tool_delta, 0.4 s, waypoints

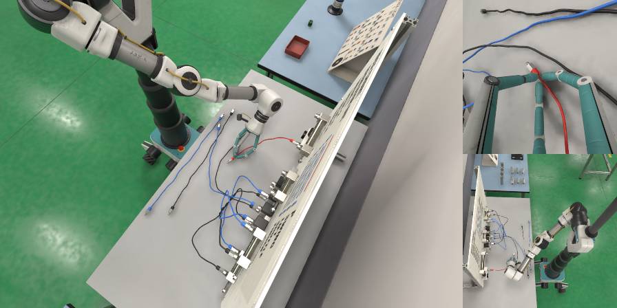R 41 1025 433, -47 72 -52, 48 69 53, 8, tips 0 -10 199, 9 4 199, -10 4 199. Base. Camera 1038, 2 92 39, 100 -2 0

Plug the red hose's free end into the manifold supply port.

R500502502500501500492t500513496i485492495m515493494 B500500500
